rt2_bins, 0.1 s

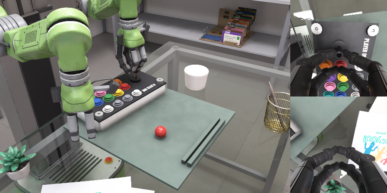R 461 -261 113, -3 -2 -100, 73 -68 -1, 0, tips 18 -6 148, 18 3 145, -18 6 146, -18 -4 146. L 356 84 106, 0 0 -100, 98 -18 0, 10, tips 19 13 146, 18 -12 146, -18 -6 144, -18 7 144. Base. Camera 871 -600 551, -47 69 -55, 84 55 -2

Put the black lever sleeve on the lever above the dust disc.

0 128 128 128 128 128 128 255 128 128 128 128 128 128 128 128 128 128 128 128 128 128 127 128 128 128 255 128 128 128 128 128 128 128 128 128 128 128 128 128 128 128
